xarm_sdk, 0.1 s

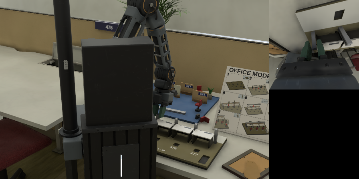R 138 -219 83, -22 18 -96, -65 -76 0, 20. Base. Camera -1267 137 812, 91 -16 -39, -17 -99 0
arm.set_servo_cartesian([137.7, -218.9, 82.7, 179.7, 16.3, -40.7])
arm.set_gripper_position(183)
base.move(0.0, 0.0, 0.0)

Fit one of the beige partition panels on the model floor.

arm.set_servo_cartesian([139.0, -221.9, 104.4, 179.7, 16.2, -40.4])
